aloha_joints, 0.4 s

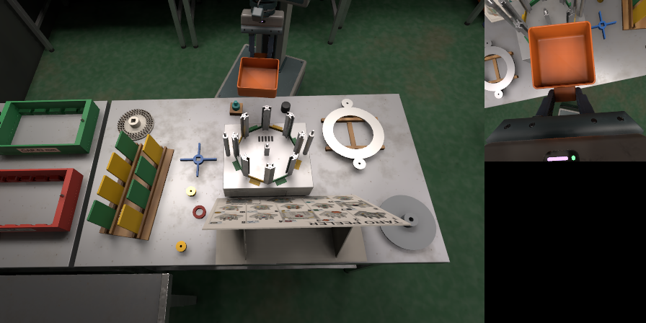R joints -14 28 8 115 -15 19 18, 550 180 219, 31 10 -95, 28 -96 -1, 39. Torso joints 596. Base. Camera 1155 392 848, -39 -19 -90, -39 92 -3
[-0.240, 0.483, 0.144, 2.013, -0.254, 0.331, 0.306, 0.35, 0.596, 0.000, 0.000, 0.000]

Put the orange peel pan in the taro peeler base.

[-0.356, 0.716, 0.028, 2.048, -0.322, 0.028, 0.300, 0.26, 0.596, 0.000, 0.000, 0.000]
